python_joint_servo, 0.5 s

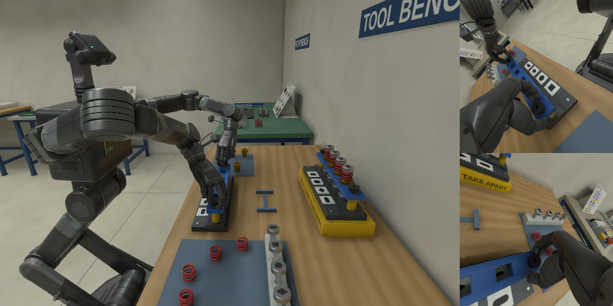R joints 116 29 -121 114 70 -86 128, 470 -165 942, 0 0 -100, 73 -69 0, 42, tips 16 18 124, 23 75 126, 6 75 125, -10 40 66, -21 39 60. L joints 97 45 -99 88 128 -68 -70, 468 159 942, 0 1 -100, 24 97 0, 42, tips 15 -18 124, 24 -75 125, 6 -75 125, -10 -40 66, -22 -39 60. Torso joints 279. Base. Camera 591 -853 1359, -9 93 -35, 100 8 -4
right.servo_j([2.017, 0.515, -2.109, 1.993, 1.219, -1.510, 2.239])
right.gripper.move(0.042)
right.move_thumb(0.016, 0.018, 0.124)
right.move_index(0.023, 0.075, 0.126)
right.move_middle(0.006, 0.075, 0.125)
right.move_ring(-0.010, 0.040, 0.066)
right.move_little(-0.021, 0.039, 0.060)
left.servo_j([1.689, 0.788, -1.733, 1.529, 2.226, -1.193, -1.230])
left.gripper.move(0.042)
left.move_thumb(0.015, -0.018, 0.124)
left.move_index(0.024, -0.075, 0.125)
left.move_middle(0.006, -0.075, 0.125)
left.move_ring(-0.010, -0.040, 0.066)
left.move_little(-0.022, -0.039, 0.060)
torso.move(0.279)
base.move(0.000, 0.000, 0.000)

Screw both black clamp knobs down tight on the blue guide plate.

right.servo_j([2.075, 0.785, -2.198, 2.120, 0.993, -0.977, 1.475])
left.servo_j([1.907, 0.933, -2.011, 1.900, 1.741, -0.676, -0.121])
left.move_little(-0.021, -0.039, 0.059)
torso.move(0.280)
